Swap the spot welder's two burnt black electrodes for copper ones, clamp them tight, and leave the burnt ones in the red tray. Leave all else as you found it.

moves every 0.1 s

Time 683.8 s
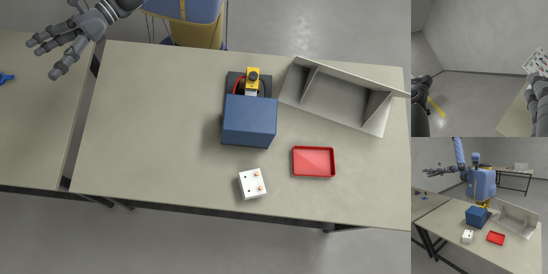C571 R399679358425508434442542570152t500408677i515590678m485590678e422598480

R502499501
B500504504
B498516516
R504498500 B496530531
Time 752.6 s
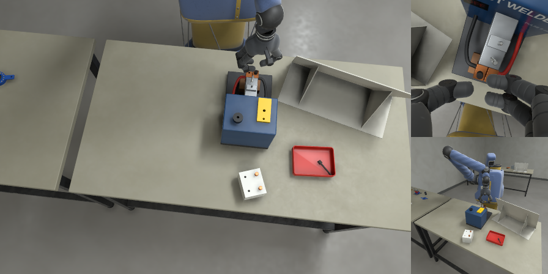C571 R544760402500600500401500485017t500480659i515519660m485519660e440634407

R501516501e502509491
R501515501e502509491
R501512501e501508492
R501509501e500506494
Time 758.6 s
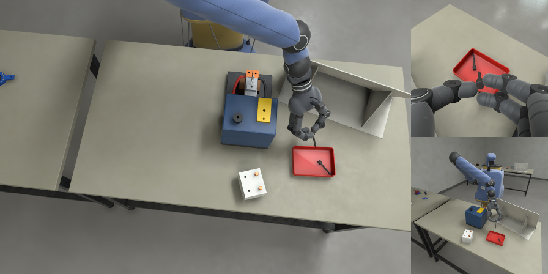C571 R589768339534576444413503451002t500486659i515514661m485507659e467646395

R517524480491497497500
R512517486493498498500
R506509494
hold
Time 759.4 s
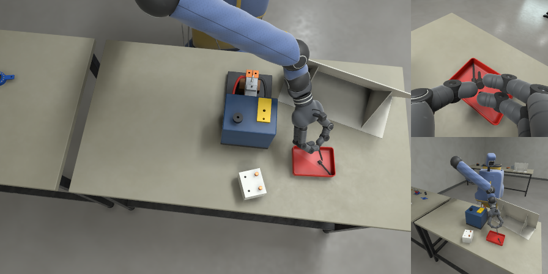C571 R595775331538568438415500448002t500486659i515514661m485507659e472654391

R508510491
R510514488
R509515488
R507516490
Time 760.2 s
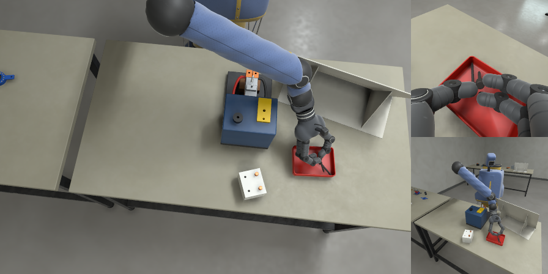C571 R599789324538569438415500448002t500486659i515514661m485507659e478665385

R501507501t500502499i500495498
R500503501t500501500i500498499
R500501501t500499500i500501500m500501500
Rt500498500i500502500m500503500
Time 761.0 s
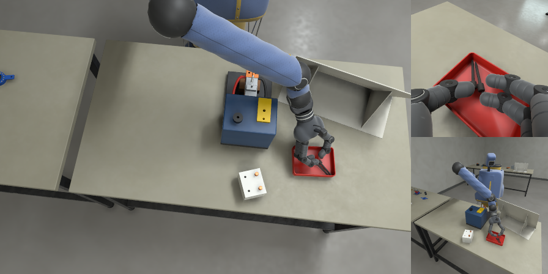C571 R600791324538568438415500448013t500480659i515519661m485513659e479666385

Rt500498499i500502499
Ri500500499
hold
Rm500501500
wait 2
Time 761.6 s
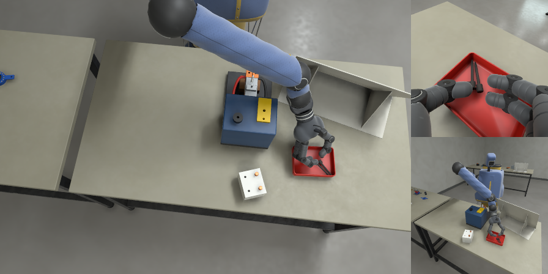C571 R599791324538568438415500448020t500478658i515521660m485520660e479666385

R500491501t500502500i500499500m500499500
R499483501501500500500t500503499i500498499m500497499
R493477499503501501500t500501500i500499500m500499500
R487476497506502502500t500502499i500498499m500498499
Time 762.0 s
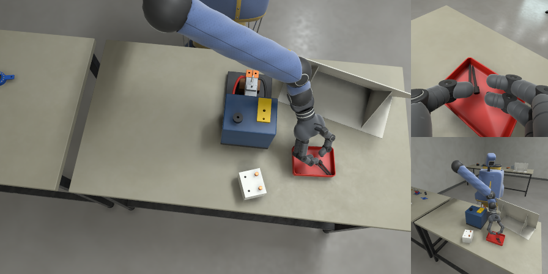C571 R597784323537571440414501449017t500480658i515519660m485519660e476662386

R479477495510503502500t500500501i500500501m500500501
R471479493513505503500
R465481491515506504500t500499501
R462483490517507505500e479492504
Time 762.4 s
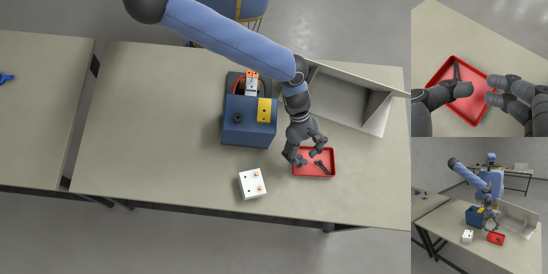C571 R584776321530582452411507456017t500480659i515520660m485519661e465657388

R461485490517507506500
R461486490517507506500
R460489490517508507500
R459492489517508507500
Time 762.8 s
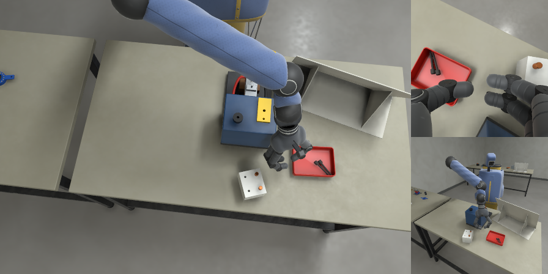C571 R566772316518594471406508468017t500480659i515520661m485519661e458654390

R460494489516508508500
R460495490516508508500
R463496491515508508500
R466498491513507508500
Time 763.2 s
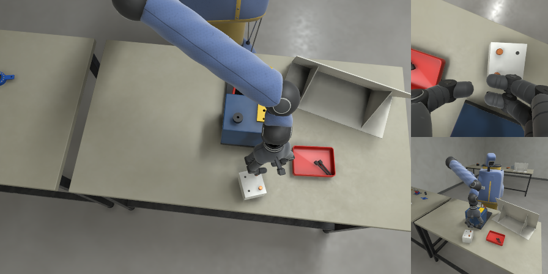C571 R549770312506599491402505480017t500480659i515520661m485519661e459655389

R473499493510506507500
R481499496507504505500
R490499498504502503500
hold
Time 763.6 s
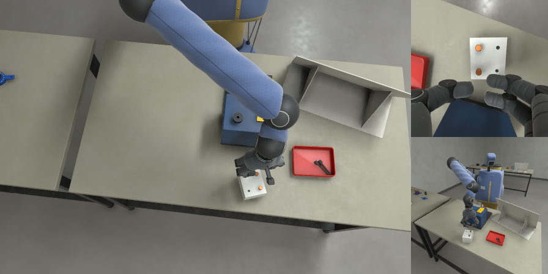C571 R541770310501600500401501485017t500480659i515520661m485519661e463656389

hold
hold
R501506501
R501512501500500501500
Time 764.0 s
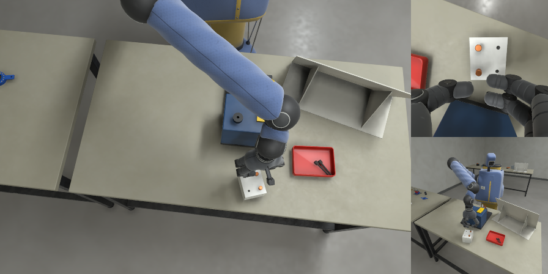C571 R541772310501600500401501485017t500480659i515520661m485519661e464656388

R502517500e507509495
R503517500e505510494
R502517501
R501516501
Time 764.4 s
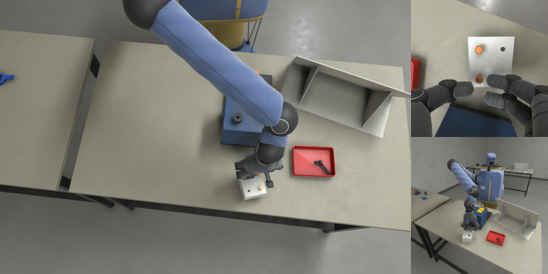C571 R542780310500600501401500485017t500480659i515520661m485519661e465660386

R501513501
R501509501499500500500
R501506501
R501504501
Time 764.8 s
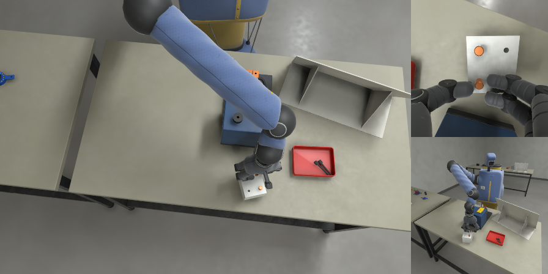C571 R542784310500600500401500485017t500480659i515519660m485519660e465662385

hold
Rt500504500i500495500m500495500
Rt500505500
Rt500505500i500495500m500495500
Rt500504500i500495500m500495500
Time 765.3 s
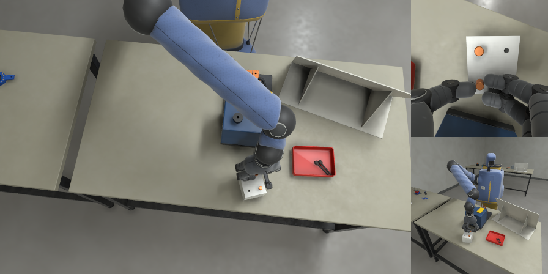C571 R542784310500600500401500485008t500484658i515515660m485514660e465663385

Rt500503500i500495500m500495500
Rt500498500i500500499m500495500
Rt500499500i500499500m500500499
Rt500501499i500498499m500500499
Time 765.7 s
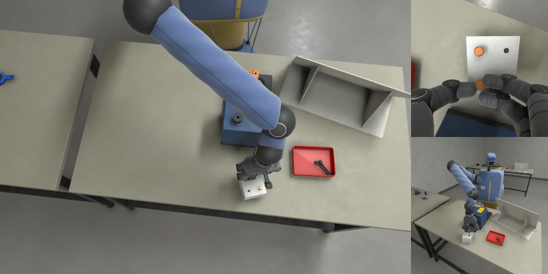C571 R542784310500600500401500485005t500484658i515514660m485509660e465663385

Rt500504498i500496499m500499499
Rt500505497i500495498m500497498
Rm500497499
Rt500505498
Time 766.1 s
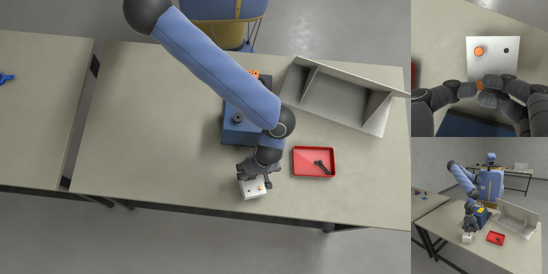C571 R542784310500600500401500485003t500485658i515513660m485508658e465663385

Ri500495498
Rm500499500
Ri500494498
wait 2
R501498502
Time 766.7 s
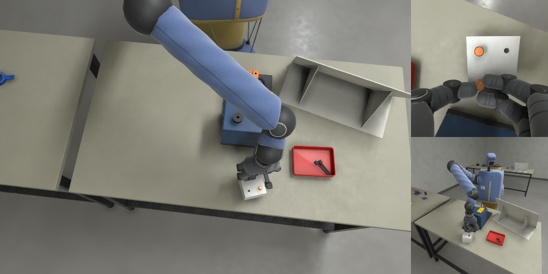C571 R542784310500600500401500485002t500486658i515513660m485506658e465663385

R501496502
R500492501
R500488501
R501486501
